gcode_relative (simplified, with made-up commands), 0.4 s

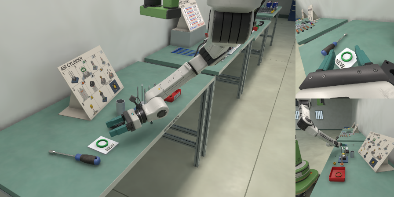R 723 159 77, 40 88 -27, 91 -41 0, 62. Base. Camera -52 676 684, 65 -61 -45, -68 -73 1

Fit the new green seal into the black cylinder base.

G91 G1 X-1.0 Y0.6 Z-13.7
